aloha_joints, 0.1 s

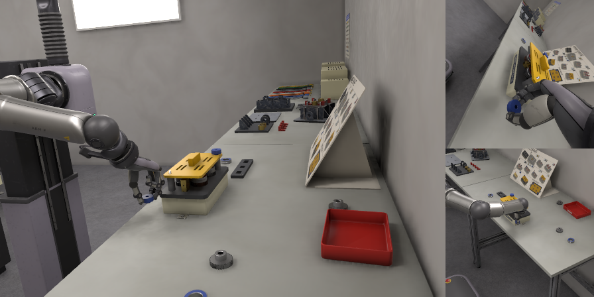R joints 128 79 36 102 -53 -50 -62, 443 -277 66, 0 0 -100, 43 90 0, 21, tips 12 21 104, 20 55 105, 4 55 105, -9 36 47. Torso joints 781. Base. Camera 845 -1004 380, -27 93 -25, 96 26 -8
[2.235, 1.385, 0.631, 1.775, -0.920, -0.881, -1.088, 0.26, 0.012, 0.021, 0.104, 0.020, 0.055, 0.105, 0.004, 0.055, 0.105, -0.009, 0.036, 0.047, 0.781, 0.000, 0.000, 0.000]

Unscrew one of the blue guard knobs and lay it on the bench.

[2.256, 1.442, 0.567, 1.846, -1.080, -0.736, -0.844, 0.08, 0.013, 0.032, 0.102, 0.019, 0.050, 0.103, 0.005, 0.050, 0.103, -0.008, 0.036, 0.047, 0.781, 0.000, 0.000, 0.000]
